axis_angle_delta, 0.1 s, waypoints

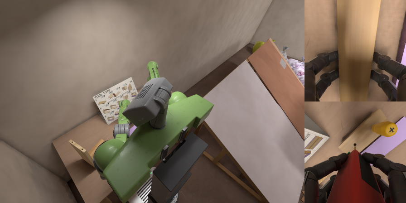R 537 -491 226, -2 -1 -100, -66 -75 2, 21, tips 19 -18 145, 18 19 146, -18 16 145, -18 -16 145. L 524 -154 15, 1 0 -100, -100 -4 -1, 50, tips 18 33 146, 18 -33 146, -18 -33 146, -18 32 146. Base. Camera -171 251 1158, 47 -49 -74, -70 -71 3

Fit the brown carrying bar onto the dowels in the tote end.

right position: 0.0 0.0 0.1; rotation: 0.22 -0.73 0.65 0.8; gripper: 0.7; thumb: -0.2 3.5 -2.0; index: 0.7 -4.9 -3.4; middle: 0.6 -4.8 -3.8; ring: 0.7 4.8 -3.8
left position: -0.2 0.1 -0.2; rotation: 0.17 0.53 -0.83 0.8; gripper: 3.3; thumb: 0.0 -3.7 -1.5; index: 0.0 5.0 -2.6; middle: 0.0 5.1 -2.6; ring: 0.0 -4.9 -2.4
base: 0.0 0.0 0.0
